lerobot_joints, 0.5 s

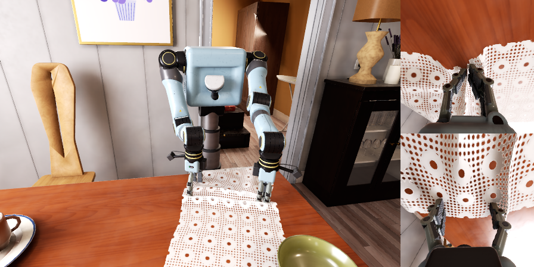R joints 28 -9 85 -9 -110 -65, 510 -177 4, -1 0 -100, 91 -40 -1, 91. L joints 60 -17 28 -9 -87 -104, 628 59 18, -1 1 -100, 88 -48 -1, 3. Torso joints 407. Camera 1191 -276 527, -91 16 -38, 17 99 2
{"right_j1.pos": 27.9, "right_j2.pos": -9.2, "right_j3.pos": 85.0, "right_j4.pos": -8.9, "right_j5.pos": -110.3, "right_j6.pos": -65.3, "right_grip.pos": 88, "left_j1.pos": 60.3, "left_j2.pos": -16.7, "left_j3.pos": 28.3, "left_j4.pos": -9.2, "left_j5.pos": -87.0, "left_j6.pos": -103.7, "left_grip.pos": 3, "t1.pos": 407.2}

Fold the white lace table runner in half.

{"right_j1.pos": 27.8, "right_j2.pos": -8.9, "right_j3.pos": 84.4, "right_j4.pos": -8.3, "right_j5.pos": -109.9, "right_j6.pos": -65.1, "right_grip.pos": 84, "left_j1.pos": 60.7, "left_j2.pos": -16.7, "left_j3.pos": 27.6, "left_j4.pos": -9.1, "left_j5.pos": -86.7, "left_j6.pos": -103.6, "left_grip.pos": 6, "t1.pos": 406.8}
